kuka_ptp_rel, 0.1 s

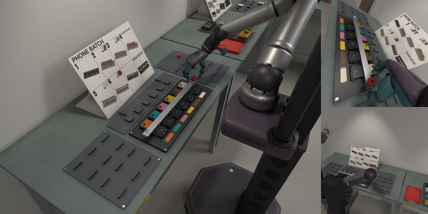R joints 96 50 71 123 -18 32 -70, 385 -120 52, 0 -1 -100, 66 75 0, 51, tips 15 14 124, 24 79 125, 6 79 125, -10 40 66, -21 39 60. Torso joints 681. Camera 5 819 737, 39 -64 -67, -85 -52 0

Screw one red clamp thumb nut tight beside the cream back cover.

PTP_REL {A1 -1.98, A2 2.23, A3 0.44, A4 -2.78, A5 -1.33, A6 6.04, A7 -4.60}
GRIP(51.1)
